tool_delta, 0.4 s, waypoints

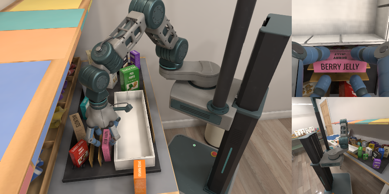R -159 600 523, 0 100 0, -65 0 -76, 54, tips 0 -36 157, 36 0 157, 0 37 157, -37 0 157. Base. Camera 704, -1 62 79, 100 1 0

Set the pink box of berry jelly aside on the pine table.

R500500512500500500500t500500500i501500500m500500501r501500500 B500500500
